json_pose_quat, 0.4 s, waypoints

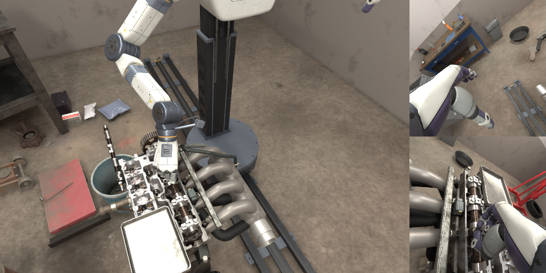R 432 -444 743, 0 1 -100, 88 -48 0, 0, tips 17 35 106, 19 56 108, 7 45 65, -10 42 57, -22 41 52. L 623 -14 1259, 0 0 -100, -100 0 0, 96, tips 15 12 123, 21 -106 124, 4 -106 125, -13 -107 122, -28 -104 102. Base. Camera 921 -562 1474, -61 29 -74, 44 90 -1
{"right": {"position": [0.432, -0.444, 0.743], "rotation": [0.003, -0.861, -0.509, -0.002], "gripper": 0.000, "thumb": [0.017, 0.035, 0.106], "index": [0.019, 0.056, 0.108], "middle": [0.007, 0.045, 0.065], "ring": [-0.010, 0.042, 0.057], "little": [-0.022, 0.041, 0.052]}, "left": {"position": [0.623, -0.014, 1.259], "rotation": [0.000, -0.707, 0.707, 0.000], "gripper": 0.096, "thumb": [0.015, 0.012, 0.123], "index": [0.021, -0.106, 0.124], "middle": [0.004, -0.106, 0.125], "ring": [-0.013, -0.107, 0.122], "little": [-0.028, -0.104, 0.102]}, "base": [0.000, 0.000, 0.000]}

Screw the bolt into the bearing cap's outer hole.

{"right": {"position": [0.431, -0.442, 0.741], "rotation": [-0.002, -0.997, -0.076, -0.001], "thumb": [0.018, 0.043, 0.103], "index": [0.020, 0.049, 0.104], "middle": [0.007, 0.045, 0.064], "ring": [-0.010, 0.043, 0.056], "little": [-0.021, 0.041, 0.051]}, "left": {"position": [0.625, -0.013, 1.258]}}
